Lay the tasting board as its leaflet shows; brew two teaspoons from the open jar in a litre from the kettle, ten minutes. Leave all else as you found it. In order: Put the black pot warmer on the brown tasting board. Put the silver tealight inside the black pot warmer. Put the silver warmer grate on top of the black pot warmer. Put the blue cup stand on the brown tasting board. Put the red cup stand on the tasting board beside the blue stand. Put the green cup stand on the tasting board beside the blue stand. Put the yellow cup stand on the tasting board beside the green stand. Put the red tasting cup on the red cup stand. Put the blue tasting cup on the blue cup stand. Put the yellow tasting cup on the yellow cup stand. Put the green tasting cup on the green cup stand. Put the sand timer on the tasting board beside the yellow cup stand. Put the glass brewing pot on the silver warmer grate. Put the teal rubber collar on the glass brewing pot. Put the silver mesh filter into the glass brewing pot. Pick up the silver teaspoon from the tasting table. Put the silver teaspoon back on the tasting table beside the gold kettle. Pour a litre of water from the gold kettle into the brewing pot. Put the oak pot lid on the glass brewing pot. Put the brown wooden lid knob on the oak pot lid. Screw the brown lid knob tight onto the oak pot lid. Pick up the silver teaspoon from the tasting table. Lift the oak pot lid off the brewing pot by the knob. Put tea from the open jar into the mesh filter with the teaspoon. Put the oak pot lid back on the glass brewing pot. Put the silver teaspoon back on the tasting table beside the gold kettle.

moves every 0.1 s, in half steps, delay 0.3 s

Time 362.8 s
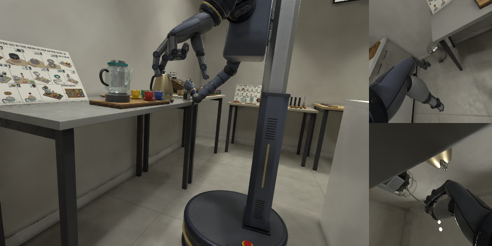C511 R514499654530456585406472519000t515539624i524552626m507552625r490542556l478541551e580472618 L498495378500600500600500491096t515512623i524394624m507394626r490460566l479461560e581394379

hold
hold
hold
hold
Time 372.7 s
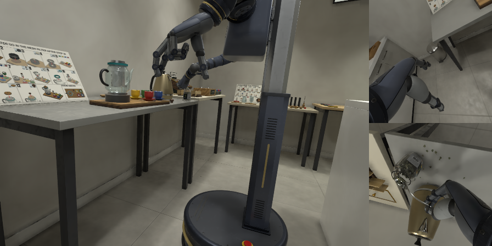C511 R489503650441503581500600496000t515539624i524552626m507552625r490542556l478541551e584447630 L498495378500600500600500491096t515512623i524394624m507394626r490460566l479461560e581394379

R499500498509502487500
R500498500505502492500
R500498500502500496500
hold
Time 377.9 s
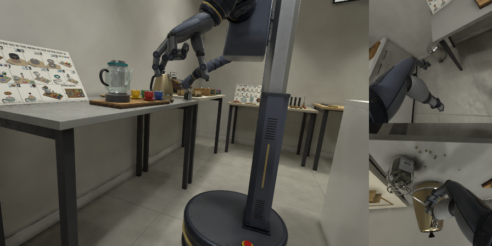C511 R494503654440503580471592475000t515539624i524552626m507552625r490542556l478541551e595438631 L498495378500600500600500491096t515512623i524394624m507394626r490460566l479461560e581394379

R490502492514502482500
R490504492516502480500
R491508494517500478500
R492510495518500477500
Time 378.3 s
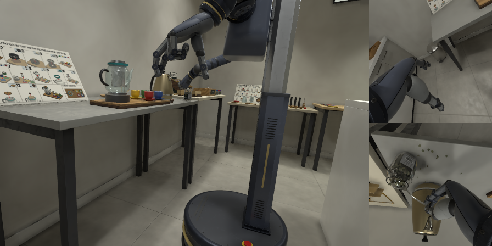C511 R492502652440503580482597483000t515539624i524552626m507552625r490542556l478541551e592441631 L498495378500600500600500491096t515512623i524394624m507394626r490460566l479461560e581394379

R492514495518500477500e466518498
R494516494518500477500
R494514494518502477500
R495510496515502479500
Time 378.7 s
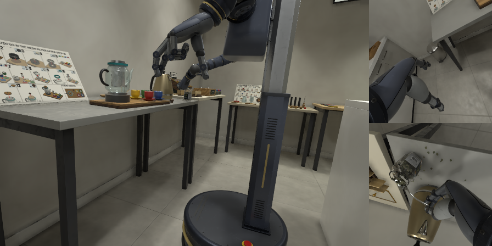C511 R490504650440502580499600497000t515539624i524552626m507552625r490542556l478541551e586446631 L498495378500600500600500491096t515512623i524394624m507394626r490460566l479461560e581394379

R496502498513500483500
R497498499509500487500
R497496499
R499496498502500499500
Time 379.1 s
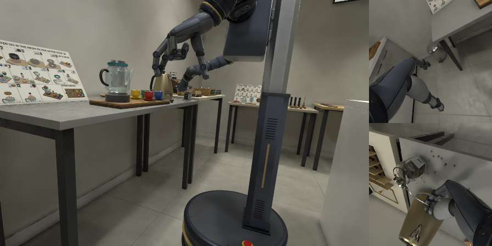C511 R489506650441502581516598509000t515539624i524552626m507551625r490542556l478541551e578450630 L498495378500600500600500491096t515512623i524394624m507394626r490460566l479461560e581395379

hold
hold
hold
hold
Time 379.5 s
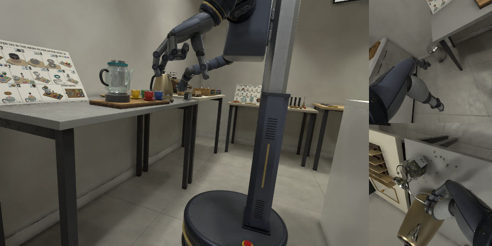C511 R488506649441502581520597512000t515539624i524552626m507551625r490542556l478541551e577451629 L498495378500600500600500491096t515512623i524394624m507394626r490460566l479461560e581395379

hold
R500490500
R500476496499498498500
R497466476498494497500
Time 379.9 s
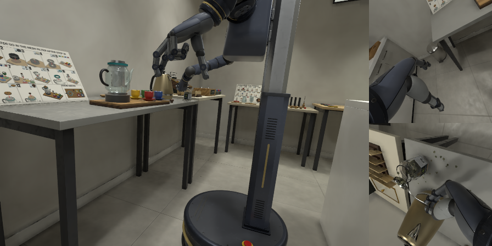C511 R488506649441502581520597512000t515539624i524552626m507551625r490542556l478541551e577451629 L498495378500600500600500491096t515512623i524394624m507394626r490460566l479461560e581395379

R496460455498490497500
R494458442500490496500
R494460438500490496500
R490460435498490497500
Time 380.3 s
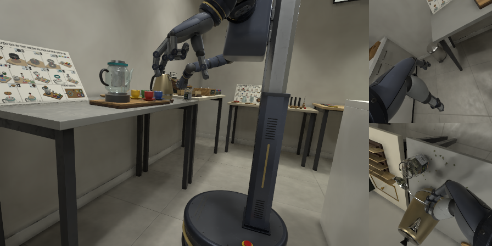C511 R488499644437504578521597512000t515539624i524552626m507551625r490542556l478541551e577448630 L498495378500600500600500491096t515512623i524394624m507394626r490460566l479461560e581395379

R490462435498490497500
R490462435498490497500
R488464436498490497500
R487466435498490497500
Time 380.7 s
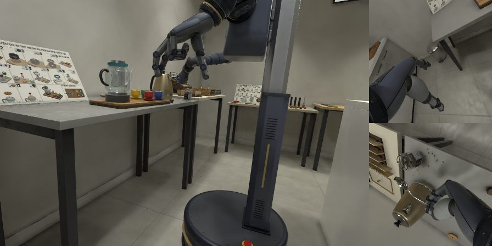C511 R486491630432507573523596512000t515539624i524552626m507551625r490542556l478541551e575448630 L498495378500600500600500491096t515512623i524394624m507394626r490460566l479461560e581394379

R485468434498490497500
R482470433501490497500
R482474433501490497500
R481476432499490498500
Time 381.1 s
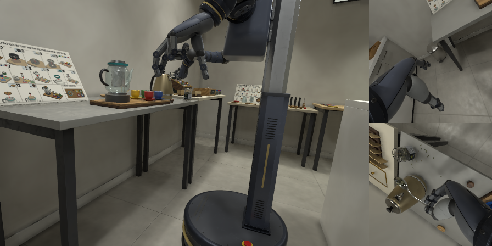C511 R483483615426510567525596512000t515539624i524552626m507551625r490542556l478541551e567450629 L498495378500600500600500491096t515512623i524394624m507394626r490460566l479461560e581394379

R479478433498488501500
R476480432498484501500
R476482432500484500500
R475484433500486500500
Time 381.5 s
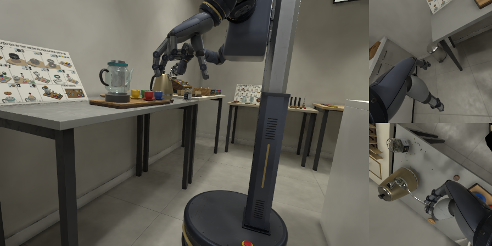C511 R479478600421512560525596514000t515539624i524552626m507551625r490542556l478541551e556453625 L498495378500600500600500491096t515512623i524394624m507394626r490460566l479461560e581394379

R472486433498486501500
R472488433498486501500
R472488433500486500500t502507498r500501499
R472488433500486500500
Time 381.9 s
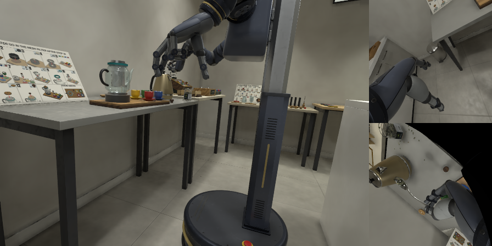C511 R474474586415512552523596516000t515539624i524552626m507551625r490542556l478541551e548455621 L498495378500600500600500491096t515512623i524394624m507394626r490460566l479461560e581394379

R471488431498486501500
R472488433500486500500
R472488433500486500500
R472488433498486501500
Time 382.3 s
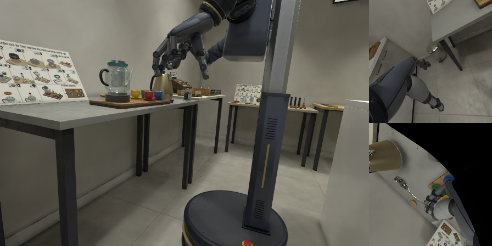C511 R466471569410512541521596518000t516539624i524552626m507551625r490543556l478541551e533457611 L498495378500600500600500491096t515512623i524394624m507394626r490460566l479461560e581394379

R472488433498486501500
R470490434500486500500
R470490434500486500500
R470490434498486501500
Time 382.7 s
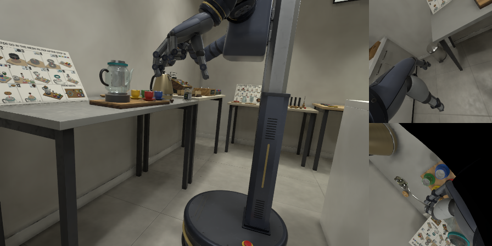C511 R460469553406512531519596519000t516539624i524552626m507551625r490543556l478541551e523457601 L498495378500600500600500491096t515512623i524394624m507394626r490460566l479461560e581394379

R470492434497486499500
R469494432499486498500
R467494433500486500500
R466494434498488501500
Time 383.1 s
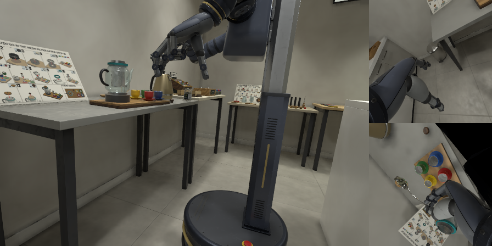C511 R453467538403512522517597520000t516539624i524552626m507551625r490543556l478541551e515455591 L498495378500600500600500491096t515512623i524394624m507394626r490460566l479461560e581394379

R467496436497488499500
R468496435496488500500
R466498434496490500500
R464500435496490500500
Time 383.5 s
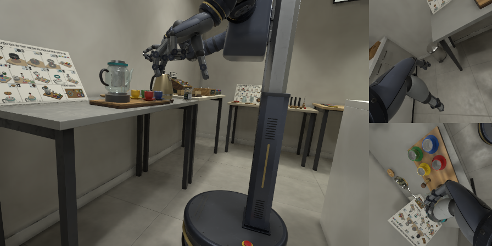C511 R446466525402512514515597521000t516539624i524552626m507551625r490543556l478541551e510454583 L498495378500600500600500491096t515512623i524394624m507394626r490460566l479461560e581394379

R464500435497490499500e480480453
R464500435497490499500e476460458
R464502435496488500500t500507498e475448461
R463502438496488500500e478446462
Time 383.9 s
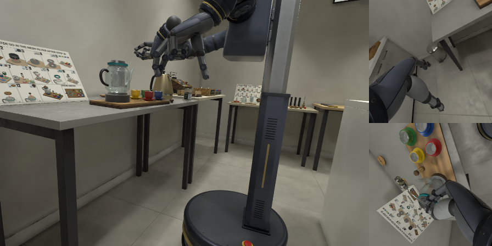C511 R438466508401513505513597519000t516539624i524552626m507551625r490543556l478541551e504451570 L498495378500600500600500491096t515512623i524394624m507394626r490460566l479461560e581394379

R463502438494490499500e484460456
R464502440496490498500
R467502443497490499500
R475502457497492499500
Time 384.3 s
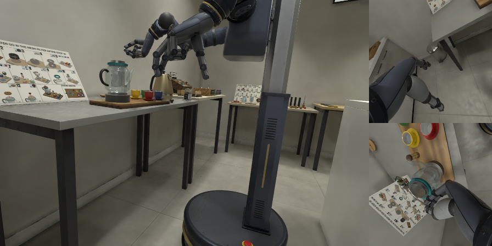C511 R430466495401512498512598518000t516539624i524552626m507551625r490543556l478541551e500442563 L498495378500600500600500491096t515512623i524394624m507394626r490460566l479461560e581394379

R486502474
R494500490498498501500
R499500498498498501500
hold
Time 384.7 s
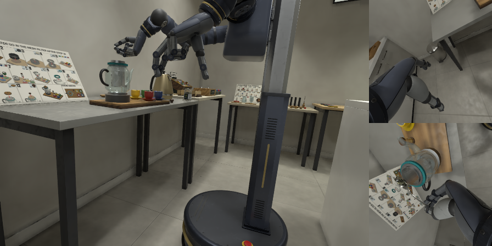C511 R423467483401513492512598516000t516539624i524552626m507551625r490543556l478541551e499439551 L498495378500600500600500491096t515512623i524394624m507394626r490460566l479461560e581394379

hold
hold
hold
hold
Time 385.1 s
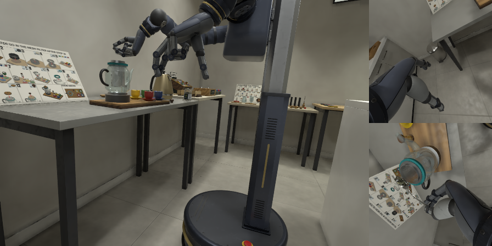C511 R423467483401513491511598515000t516539624i524552626m507551625r490543556l478541551e499439551 L498495378500600500600500491096t515512623i524394624m507394626r490460566l479461560e581395379

R501496502497500499500
R501494502492500498500e497488507
R501492502485500498500e496480517
R500490504479500497500e498488523
R500490507475500494500e500492531
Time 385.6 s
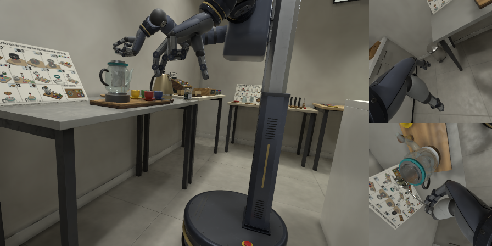C511 R423466483401513491512598514000t516539624i524552626m507551625r490543556l478541551e499438552 L498495378500600500600500491096t515512623i524394624m507394626r490460566l479461560e581394379

R499488506473500495500e500488531
R498486508472500496500e500484533
R499486510471500495500e502480541
R499486510471498495500e503484538
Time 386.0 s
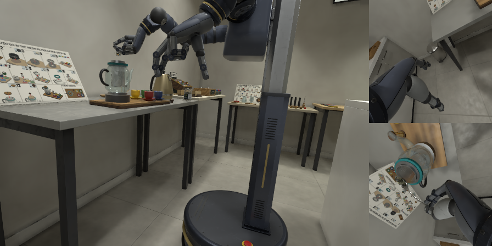C511 R423464484402515489515599497000t516539624i524552626m507551625r490543556l478541551e498436558 L498495378500600500600500491096t515512623i524394624m507394626r490460566l479461560e581394379

R497484511471498495500e505486537
R497486514471500495500e507484541
R498486515471500495500e509482544
R499486517471500495500
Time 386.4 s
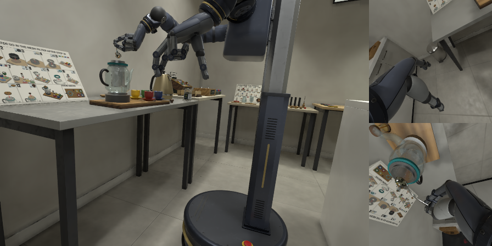C511 R423462485402515486518596478000t516539624i524552626m507551625r490543556l478541551e499433564 L498495378500600500600500491096t515512623i524394624m507394626r490460566l479461560e581394379

R497486518469500496500
R497488518468500494500
R496488519471500495500
R497490521471500495500
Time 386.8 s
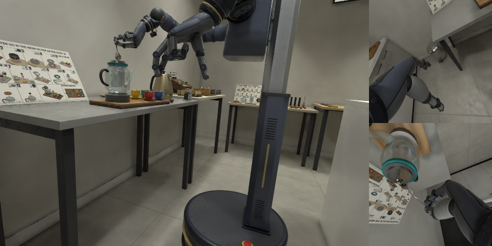C511 R423458488403516482522586455000t516539624i524552626m507551625r490543556l478541551e501432575 L498495378500600500600500491096t515512623i524394624m507394626r490460566l479461560e581395379

R497490521469500496500
R498490523469498496500
R496490524468498494500
R494490525468500494500
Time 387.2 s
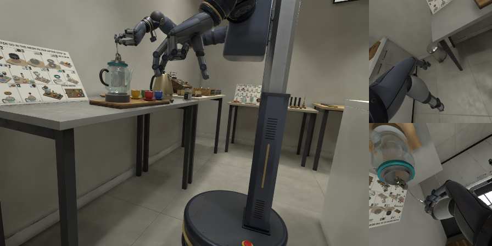C511 R422456492403516479525574438000t516539624i524552626m507551625r490543556l478541551e504436581 L498495378500600500600500491096t515512623i524394624m507394626r490460566l479461560e581395379

R495492527469500496500
R495492527469500496500
R497494525471500495500e520534516
R497498521479500497500e515530509
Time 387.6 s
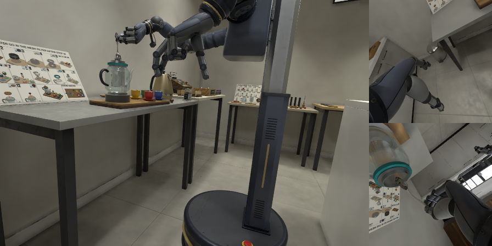C511 R421453498404514475529553420000t516539624i524552626m507551625r490543556l478541551e509444589 L498495378500600500600500491096t515512623i524394624m507394626r490460566l479461560e581394379

R497498514487500499500
R499498506493500500500
hold
hold
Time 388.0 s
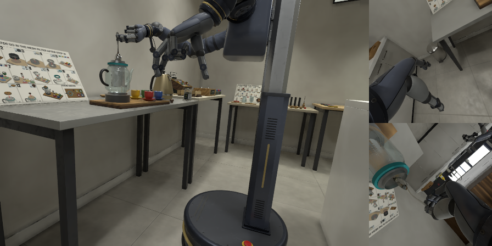C511 R420453502405512472530538412000t516539624i524552626m507551625r490543556l478541551e512449591 L498495378500600500600500491096t515512623i524394624m507394626r490460566l479461560e581395379

hold
hold
hold
hold
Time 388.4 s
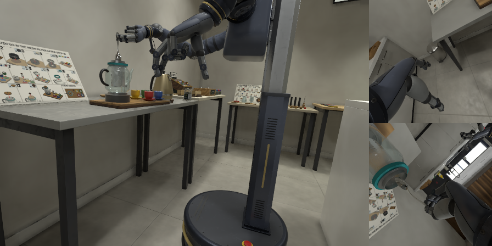C511 R420452503405512472530535411000t516539624i524552626m507551625r490543556l478541551e513450592 L498495378500600500600500491096t515512623i524394624m507394626r490460566l479461560e581394379

R500492500
R500482500
R501468502t499507498m499498499
R504464507
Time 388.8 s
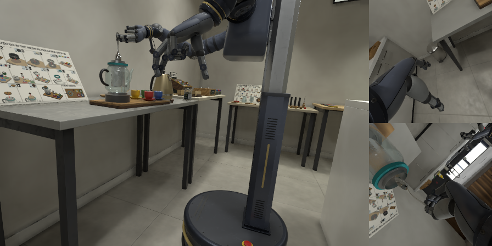C511 R420452503405512472530535411000t516539624i524552626m507551625r490543556l478541551e513449592 L498495378500600500600500491096t515512623i524394624m507394626r490460566l479461560e581394379

R517480534503502498500
R531504561510502496500
R538520575518502491500
R539528577525502487500
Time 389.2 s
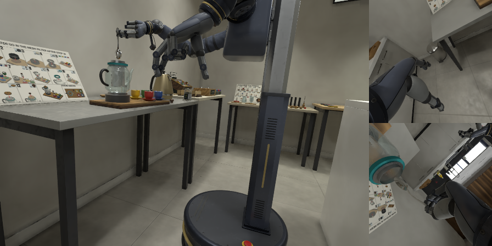C511 R421446504405512472530535411000t515539624i524552626m506552625r490543556l478541551e513446595 L498495378500600500600500491096t515512623i524394624m507394626r490460566l479461560e581394379

R539530577526502486500
R538530575525502487500
R539532577523502488500
R538532580521504489500
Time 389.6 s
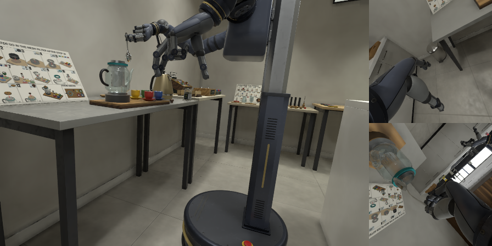C511 R428450519405521476531544416000t515539624i524552626m506552625r490543556l478541551e519444604 L498495378500600500600500491096t515512623i524394624m507394626r490460566l479461560e581395379

R538532580520504487500
R537532578520502487500e541480535
R539530577521502489500
R539530577521502489500
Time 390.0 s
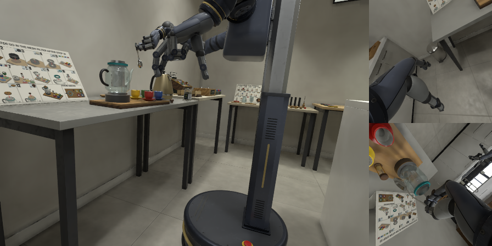C511 R436458536407533483534555424000t515539624i524552626m506552625r490543556l478541551e528441614 L498495378500600500600500491096t515512623i524394624m507394626r490460566l479461560e581395379

R539532577521502489500
R539532577521504489500
R537534578520504487500
R536536576520502487500
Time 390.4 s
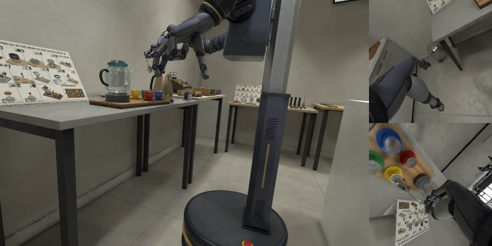C511 R446466556410544491538565434000t515539624i524552626m506552625r490543556l478541551e541437623 L498495378500600500600500491096t515512623i524394624m507394626r490460566l479461560e581394379

R537538574521502489500
R537540574521504489500e536490515
R536546572523504488500e532490513
R534550569523502488500
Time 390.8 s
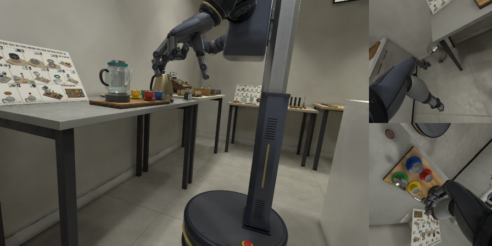C511 R455474573414552500543571444000t515539624i524552626m506552625r490543556l478541551e550436627 L498495378500600500600500491096t515512623i524394624m507394626r490460566l479461560e581394379

R533554564521502489500
R532558562521504489500
R531562561521504489500
R529566557521502489500
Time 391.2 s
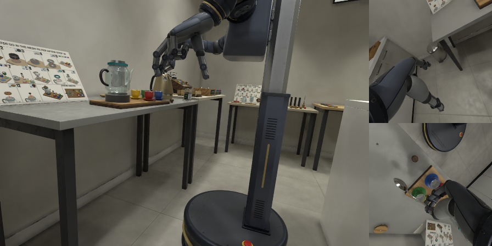C511 R462483588418557510547575454000t515539624i524552626m506552625r490543556l478541551e555435630 L498495378500600500600501491096t515512623i524394624m507394626r490460566l479461560e581394379

R527570554521502489500
R526570552521504489500
R528572551521504489500
R526574550521502489500
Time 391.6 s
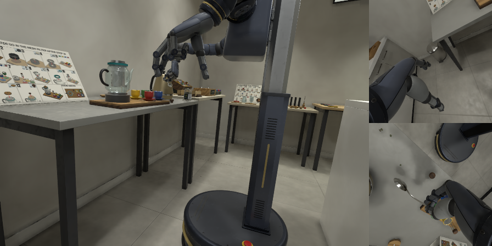C511 R469499603424561522554578467000t515539624i524552626m506552625r490543556l478541551e560438630 L498495378500600500600500491096t515512623i524394624m507394626r490460566l479461560e581395379

R524570549521502489500
R523566544520502490500
R517550532514502491500
R510530520508502495500e491504496
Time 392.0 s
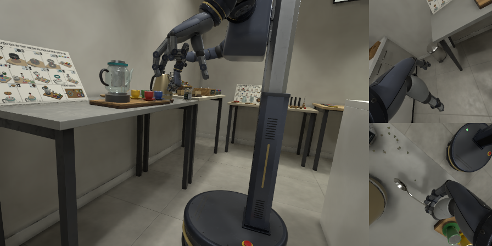C511 R475515615430563534560578479000t515539624i524552626m506552625r490543556l478541551e561442629 L498495378500600500600500491096t515512623i524394624m507394626r490460566l479461560e581395379

R506514510
hold
hold
hold
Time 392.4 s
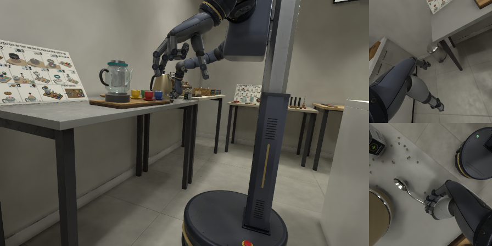C511 R479525622434563541563576485000t515539624i524552626m506552625r490543556l478541551e559444629 L498495378500600500600500491096t515512623i524394624m507394626r490460566l479461560e581394379

R500500500
R497504499
R497508499
R500512500
R500514500
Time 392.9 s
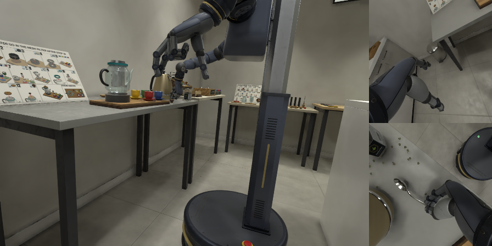C511 R479525622434563541563576485000t515539624i524552626m506552625r490543556l478541551e559444629 L498495378500600500600500491096t515512623i524394624m507394626r490460566l479461560e581394379

R497512499
R497510499
R500506500
hold
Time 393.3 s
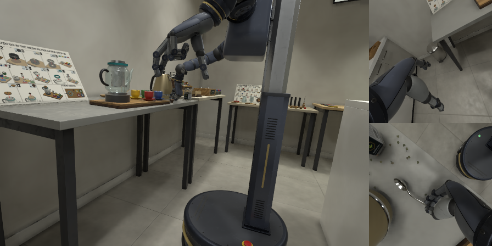C511 R478528622434563541563576485000t515539624i524552626m506552625r490543556l478541551e558446628 L498495378500600500600500491096t515512623i524394624m507394626r490460566l479461560e581394379

hold
R501502502500498500500t501503499i499498499m500499500
R499500503t500501500i500501500m500501500
Rt500499500i500502500m500502500
R498498501i500501500m500501500
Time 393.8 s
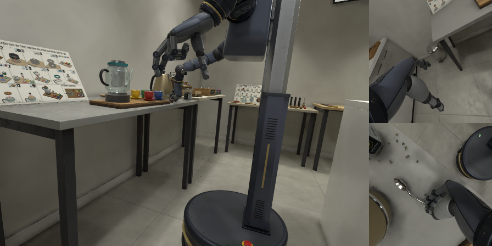C511 R478529622434563541563576485000t515539624i524552626m506551625r490543556l478541551e558446628 L498495378500600500600500491096t515512623i524394624m507394626r490460566l479461560e581394379

R502498499t500499500i500501500m500502500
R507500496m500501500
R510500494t500493500i500509500m500510500r500499502l500499501
R514498491t500496500i500505500m500509500l501498502
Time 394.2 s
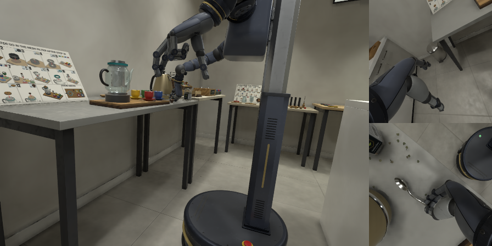C511 R478529622434563540563576486001t515537624i524554626m506552625r490543556l478541551e558446628 L498495378500600500600500491096t515512623i524394624m507394626r490460566l479461560e581394379

R515490490t500495500i500507500m500513501r500498506l501498505
R515482490t500499500i500503500m501512502r500499504
R514472491m501510502
R514464491m500502501r500500502l500500502
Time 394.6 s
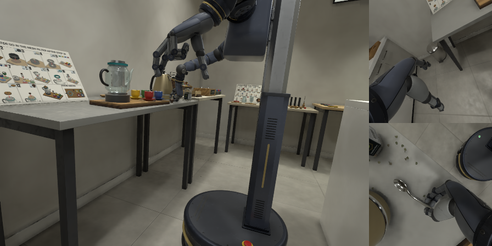C511 R480528620433563540563576486010t515533624i524560626m506557623r490542557l479540552e560445629 L498495378500600500600500491096t515512623i524394624m507394626r490460566l479461560e581394379

R510470494m500496500
R507482496r500500502l500500502
R503492498r500500502l500500502
R500498500m500498500
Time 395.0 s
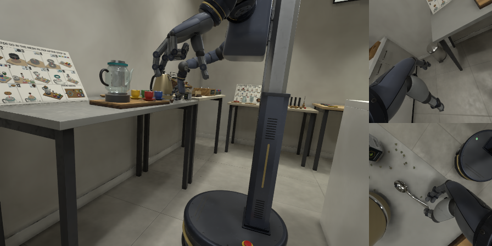C511 R484521619433563540563576486018t515532624i524562626m506567626r490541562l479539556e564442630 L498495378500600500600500491096t515512623i524394624m507394626r490460566l479461560e581394379

Rm500499500r500500502l500500502
hold
R502496499 L498498501
R505486497r500499501 L492492510501502502500
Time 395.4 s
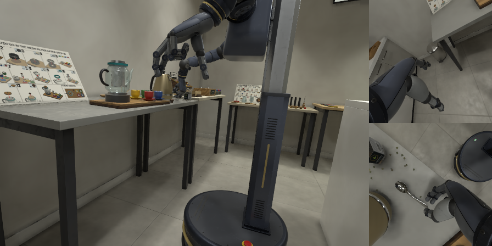C511 R484520618433563540563576486015t515532624i524562626m506563625r490541564l478539558e564442630 L498495378500600500600500491096t515512623i524394624m507394626r490460566l479461560e581394379

R511472498 L483484522501506502500
R523450499 L469472541502508503500
R536432501 L455460557500512504500
R546424506 L448452568503518508500
